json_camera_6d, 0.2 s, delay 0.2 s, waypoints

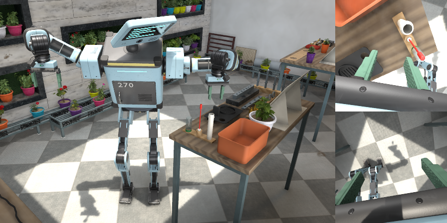R -597 -134 1383, -1 90 44, -100 -2 1, 110. L 251 -76 1456, -2 90 44, -99 4 -11, 51. Base. Camera 807, 1 -90 -44
{"right": {"position": [-0.597, -0.134, 1.383], "rotation": [-0.019, 0.442, -0.897, -1.000, -0.021, 0.011], "gripper": 0.110}, "left": {"position": [0.251, -0.076, 1.456], "rotation": [0.112, 0.439, -0.892, -0.994, 0.035, -0.108], "gripper": 0.051}, "base": [0.000, 0.000, 0.000]}

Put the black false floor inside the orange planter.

{"right": {"position": [-0.598, -0.134, 1.383], "rotation": [-0.019, 0.442, -0.897, -1.000, -0.021, 0.011], "gripper": 0.110}, "left": {"position": [0.256, -0.075, 1.477], "rotation": [0.186, 0.435, -0.881, -0.983, 0.071, -0.172], "gripper": 0.034}, "base": [0.000, 0.000, 0.000]}
